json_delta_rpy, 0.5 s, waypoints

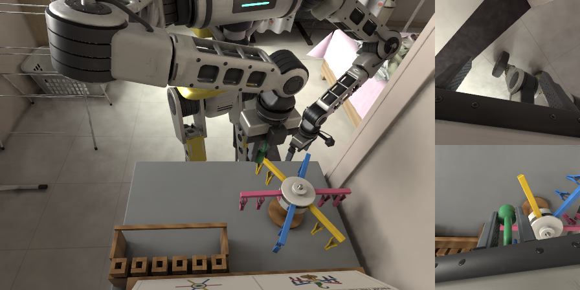R 365 -96 969, -1 0 -100, 13 99 0, 26. L 219 251 642, 0 0 -100, 26 -97 0, 110. Base. Camera 642 -372 1405, -57 34 -74, 43 90 7

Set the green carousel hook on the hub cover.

{"right": {"position": {"x": 54.1, "y": 36.0, "z": 7.7}, "rotation": {"roll": -0.2, "pitch": -0.7, "yaw": 30.6}, "grip": 0.00}}
